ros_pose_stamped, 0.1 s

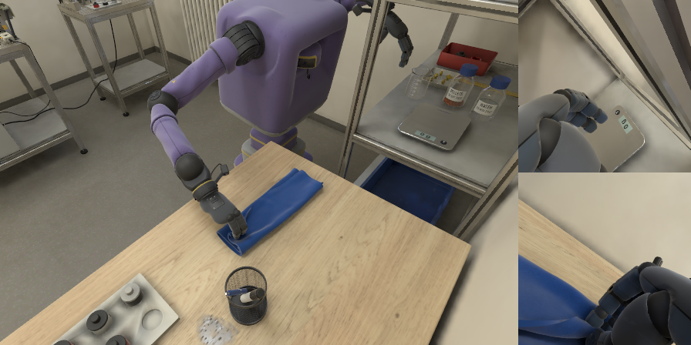R 436 -662 929, 41 0 -91, 89 -21 40, 0, tips 16 25 105, 26 39 106, 7 40 106. L 469 -47 1175, 0 0 -100, -100 0 0, 83, tips 17 11 104, 26 -92 107, 7 -92 107. Camera 771 -931 1553, -49 52 -70, 74 67 -3
right_pose: {position: {x: 0.4364, y: -0.6618, z: 0.9294}, orientation: {x: 0.762, y: 0.614, z: 0.164, w: 0.130}}
right_gripper: {position: 0.0000}
right_thumb: {thumb_x: 0.0165, thumb_y: 0.0255, thumb_z: 0.1053}
right_index: {index_x: 0.0263, index_y: 0.0395, index_z: 0.1061}
right_middle: {middle_x: 0.0072, middle_y: 0.0395, middle_z: 0.1062}
left_pose: {position: {x: 0.4692, y: -0.0467, z: 1.1755}, orientation: {x: 0.708, y: -0.707, z: -0.002, w: 0.000}}
left_gripper: {position: 0.0826}
left_thumb: {thumb_x: 0.0168, thumb_y: 0.0108, thumb_z: 0.1042}
left_index: {index_x: 0.0263, index_y: -0.0918, index_z: 0.1065}
left_middle: {middle_x: 0.0072, middle_y: -0.0918, middle_z: 0.1065}

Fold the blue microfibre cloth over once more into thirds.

right_pose: {position: {x: 0.4366, y: -0.6618, z: 0.9290}, orientation: {x: 0.762, y: 0.614, z: 0.163, w: 0.130}}
right_gripper: {position: 0.0271}
right_thumb: {thumb_x: 0.0165, thumb_y: 0.0106, thumb_z: 0.1062}
right_index: {index_x: 0.0263, index_y: 0.0672, index_z: 0.1077}
right_middle: {middle_x: 0.0072, middle_y: 0.0678, middle_z: 0.1082}
left_pose: {position: {x: 0.4693, y: -0.0467, z: 1.1754}, orientation: {x: 0.708, y: -0.707, z: -0.001, w: 0.000}}
